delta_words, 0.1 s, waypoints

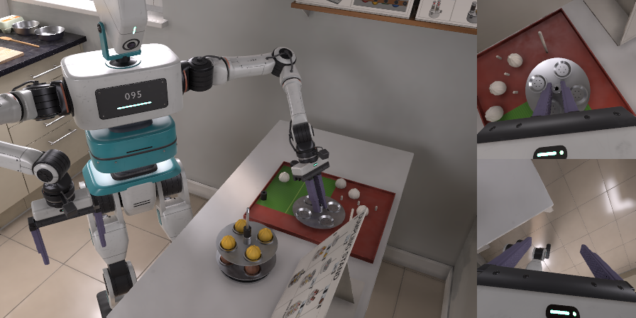R -403 820 787, 0 100 0, -89 0 -45, 128. L 288 941 1111, 28 91 -32, -75 0 -66, 22. Base. Camera 1758, 1 56 83, 100 -2 0

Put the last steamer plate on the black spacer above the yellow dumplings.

R up 1 away 1 cw 1 L left 1 up 37 tipaway 0 close 7
